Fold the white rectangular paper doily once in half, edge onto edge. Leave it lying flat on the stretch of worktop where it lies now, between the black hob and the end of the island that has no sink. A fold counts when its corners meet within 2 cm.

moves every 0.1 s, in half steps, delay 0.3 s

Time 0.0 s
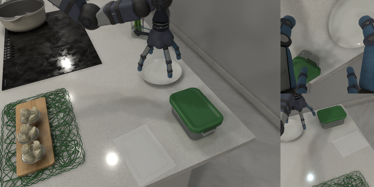C544 R514630428500600500592500539150t500414647i586500647m500586647r414500647e452586441

hold
B502501496
B505503486
B511507472
B517510457
B522512445
B525514436
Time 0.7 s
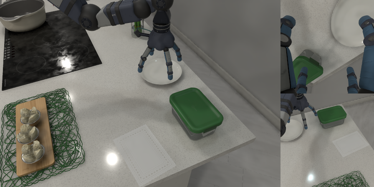C544 R515630424500600500593500536150t500414647i586500647m500586647r414500647e452586439

B528515430
B529516427
B530516426
B529515427
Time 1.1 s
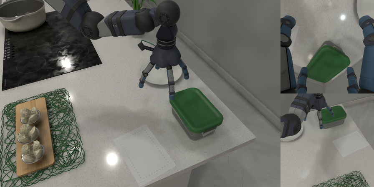C544 R517630396500600500598500520150t500414647i586500647m500586647r414500647e457586424

B526514432
B523513441
B519511452
B514508464
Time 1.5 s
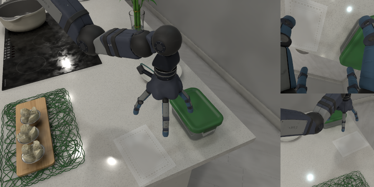C544 R512630360500600500600500498150t500414647i586500647m500586647r414500647e460586400

B508505477
hold
hold
hold
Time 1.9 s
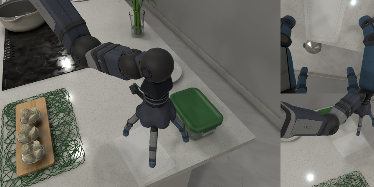C544 R505630340500600500599500485150t500414647i586500647m500586647r414500647e459586384

hold
hold
Ri503500499r497500499
Ri511500495r489500495
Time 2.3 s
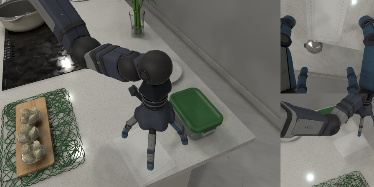C544 R505630339500600500599500484150t500414647i586500647m500586647r414500647e458586383

Ri520500489r480500489
Ri519500489r481500489
Ri516500489r484500489
Ri511500491r489500491
Ri507500494r493500494
hold
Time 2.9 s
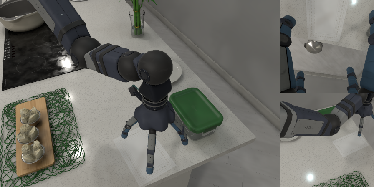C544 R505630339500600500599500484150t500414647i603500638m500586647r397500638e458586383

hold
R497512506500510500500t500504500m500496500
R492530513500528500500t500507500m500493500
R484552522500548500500t500510500m500491500
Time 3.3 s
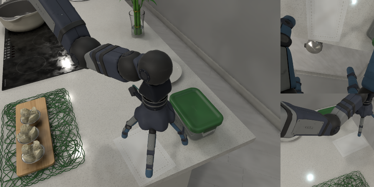C544 R505630339500600500599500484150t500414647i614500630m500586647r386500630e458586383

R481568527500564500500t500510500m500490500
R479578531500574500500t500508500m500491500
R478580533500576500500t500506500m500496500
R479570529500568500500t500498500m500497500
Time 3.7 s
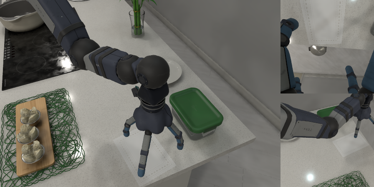C544 R503636341500600500594500465141t500422647i614500629m500578647r386500629e456590386

R484556524498554500500t500499500
R490534513498534498500t500501500
R495514505500514498500t500502500m500497500
R500502500t500506501i497500503m500491501r503500503
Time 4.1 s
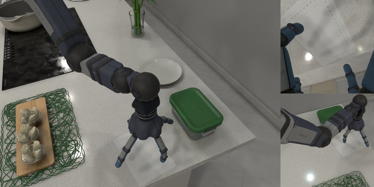C544 R499653348499600501563501422125t500429647i614500629m500571647r386500629e450598392

Rt500500499i501500500m500500499r499500500
Rt500500499m500503499
R496508501m500504499
R489522502m500502500
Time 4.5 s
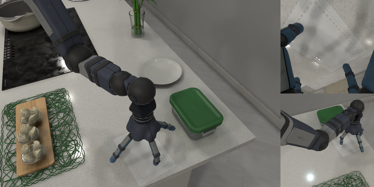C544 R498657350500600500550500413120t500431647i614500630m500567647r386500630e448600394

R488530502
R494526499
R500518498i502500498r498500498
R500512500
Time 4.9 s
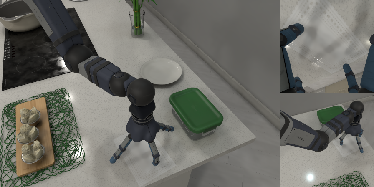C544 R497659350500600500550500414121t500431646i613500630m500569646r387500630e447600395

R500508500
hold
hold
Rt500501500i502500498m500499500r498500498
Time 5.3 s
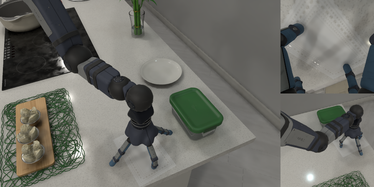C544 R496664350500600500550500414122t500431646i613500631m500569647r387500631e446601395

Rt500504500m500496500
R500504502t500508500m500492500
Rt500511500m500489500
Rt500511501m500487501
Rm500487501
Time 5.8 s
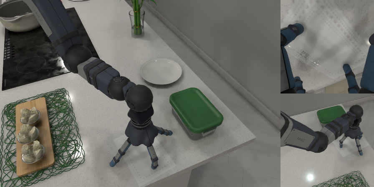C544 R496664350501600500550499414121t500431646i613500631m500568646r387500631e446601395

R498506502t500506500m500487500
Rt500505500m500488500
Rt500507500m500488500
Rt500508500m500488500
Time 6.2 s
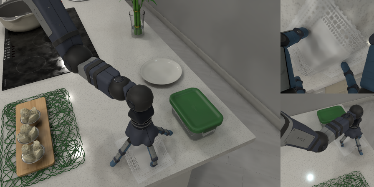C544 R496664350500600500550500414100t500441647i613500631m500558647r387500631e446601395

Rt500510500m500488500
Rt500511500m500488500
R498504502t500512500m500489500
R498500502t500512500m500489500
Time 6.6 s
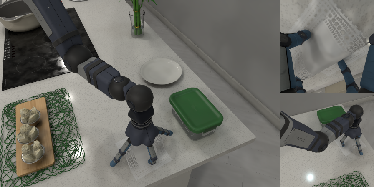C544 R496664350501600500550500414082t500448646i613500631m500546646r387500631e446601395

R498496502t500511500m500489500
R500492500t500511500m500489500
R500488500t500511500m500489500
R500484500t500511500m500489500
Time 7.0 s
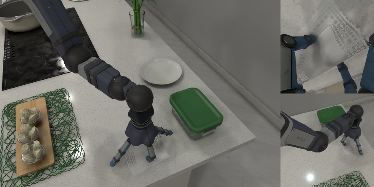C544 R496663350500600500550500414055t500461646i613500631m500533646r387500631e447601395

R500482500t500511500m500495500
R500480500t500510500m500495500
R500478500t500503499i502500499m500495498r499500499
R500478500t500504497i499500501m500488495r501500501
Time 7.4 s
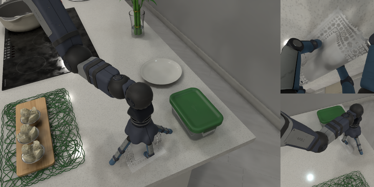C544 R496661350500600500550500414029t500475647i613500631m500520647r387500631e446601395

R500478500t500505497i494500505m500488495r505500504
R495480503500496500500r507500506
R488482510500486502500i493500505m500496499r507500505
R479488519500476502500i493500505r507500505
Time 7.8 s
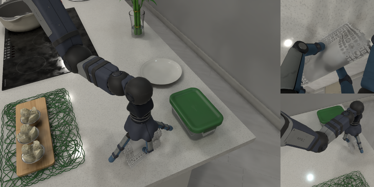C544 R496656350500600500550500414014t500483645i613500631m500513645r388500632e446601395

R473494526500466500500i493500505m500499500r506500504
R471500526502466500500t500501500i493500504r507500504
R478500521502472500500i494500503
R486500512500484500500r504500502
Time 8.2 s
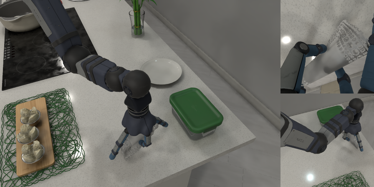C544 R494653352500600499558500419001t500488644i605500637m500505642r396500638e445602397

Rt500499501i496500502m500501501r503500502
Rt500498501i499500501m500502502r501500500
Rt500498501i503500499m500503502r497500498
Rt500498501i506500496m500503502r494500496
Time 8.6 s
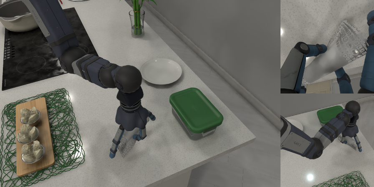C544 R489652357500600500574500432001t500488644i597500641m500505642r403500642e440605400

Ri507500495r492500495
Rt500499501i507500495m500502501r492500495
Ri507500495r493500495
Ri506500496r494500496
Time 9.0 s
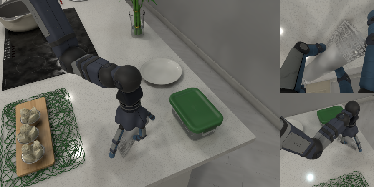C544 R489652357500600500574500432006t500486645i599500641m500508645r401500641e440605401

Rr496500497
R500500500500498500500i503500498r497500498
Ri502500498r498500498
hold
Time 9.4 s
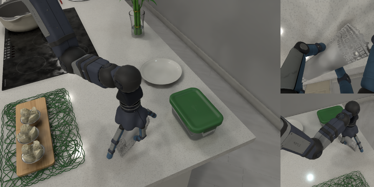C544 R489652357500600500574500432009t500485646i607500635m500510646r393500635e440605401

Ri502500499r499500499
R500502500502500502500
R502504498509500510500t500499500i501500499m500502501r498500499
R505506497517500519500i502500498m500505501r497500498
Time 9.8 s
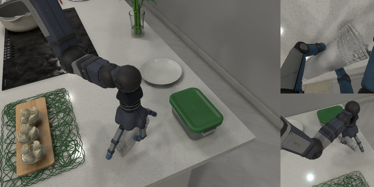C544 R489652357500600500574500433009t500485646i610500632m500510646r389500632e440605401

R507508495522500526500m500507501
R505510495526500529500r499500499
R505514495524500526500
R507516493521500522500i501500499
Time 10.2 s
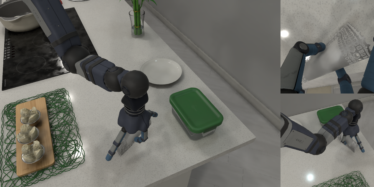C544 R489654356490599508574513434013t500484646i613500631m500513646r386500630e444602397

R507522495514500514500r498500498
R505522495
R502524498496500497500
R503522496489500490500
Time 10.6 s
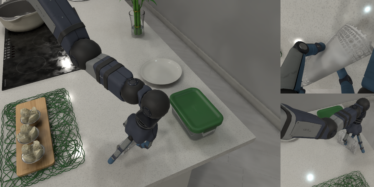C544 R490657356473593525569536438017t500484646i614500629m500517647r387500631e456590386

R502518498483500481500
R500514498478500474500
R497512504476500472500
R497508504474500471500
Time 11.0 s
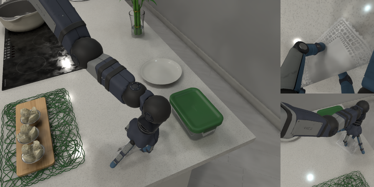C544 R491661355476595521570532436018t500484646i614500629m500517647r387500631e458588385

R495506505476500474500
R495504503481500479500
R498504502490500488500
Rt500499501
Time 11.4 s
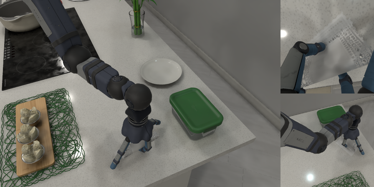C544 R491663355496600503574505433017t500484646i614500629m500516646r387500631e445601396

R500504500498500500500t500498501
R500504500
hold
R500504500502500502500t500497502
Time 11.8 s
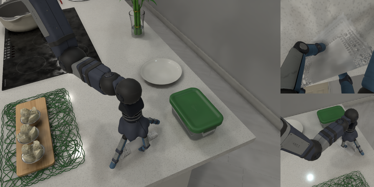C544 R491663355504600497574495433016t500485646i614500629m500517647r387500631e439606402

R502502498512500512500
R505498497521500522500
R503498496516500517500
hold
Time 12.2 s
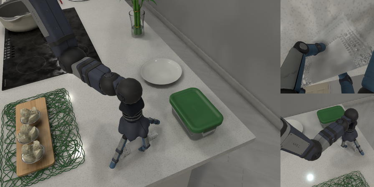C544 R491663355502600498574497433016t500485646i614500629m500517647r387500631e439606402

Rt500501499
hold
Rt500503499m500498500r498500498
R500500502502500502500t500502499i499500501r499500499
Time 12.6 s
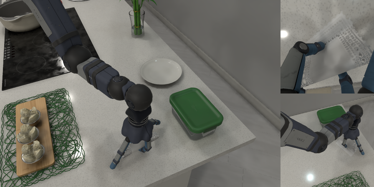C544 R491663355493600506574510433018t500483647i614500629m500517647r387500631e446601396

R497500504503500505500i498500502m500499499
Rt500501500m500499500r499500499
Ri498500502r499500499
Ri498500502m500499500r499500499
Rt500501500
R500500500498500498500
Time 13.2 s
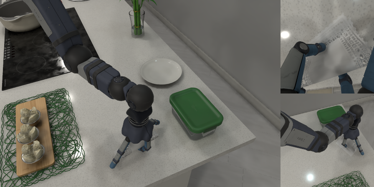C544 R490663355491599508574512433015t500485646i613500630m500515646r388500632e446600395

R500502500493500493500i500500499
R498504502488500486500i501500499
R497504504486500484500i499500500
R497504504486500484500m500499500
R500502502489500490500i499500501
